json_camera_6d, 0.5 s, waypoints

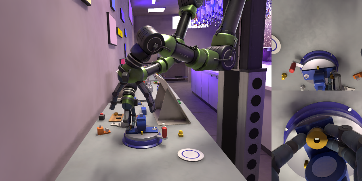R -31 171 975, 4 98 17, 26 -17 95, 25, tips 0 -22 146, 12 20 147, -12 20 147. L -13 57 705, 4 98 18, -96 -1 29, 126, tips 0 75 145, 12 -74 147, -12 -74 147. Base. Camera 415, -4 -98 -18
{"right": {"position": [-0.031, 0.171, 0.975], "rotation": [-0.966, -0.004, 0.260, 0.257, -0.173, 0.951], "gripper": 0.025, "thumb": [0.000, -0.022, 0.146], "index": [0.012, 0.020, 0.147], "middle": [-0.012, 0.020, 0.147]}, "left": {"position": [-0.013, 0.057, 0.705], "rotation": [-0.284, 0.185, -0.941, -0.958, -0.012, 0.287], "gripper": 0.126, "thumb": [0.000, 0.075, 0.145], "index": [0.012, -0.074, 0.147], "middle": [-0.012, -0.074, 0.147]}, "base": [0.000, 0.000, 0.000]}

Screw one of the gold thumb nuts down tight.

{"right": {"position": [-0.031, 0.171, 0.974], "rotation": [-0.973, 0.001, 0.231, 0.227, -0.174, 0.958], "gripper": 0.032, "thumb": [0.000, -0.026, 0.146], "index": [0.012, 0.024, 0.147], "middle": [-0.012, 0.024, 0.147]}, "left": {"position": [-0.013, 0.057, 0.705], "rotation": [-0.284, 0.184, -0.941, -0.958, -0.011, 0.287], "gripper": 0.126, "thumb": [0.000, 0.075, 0.145], "index": [0.012, -0.074, 0.147], "middle": [-0.012, -0.074, 0.147]}, "base": [0.000, 0.000, 0.000]}
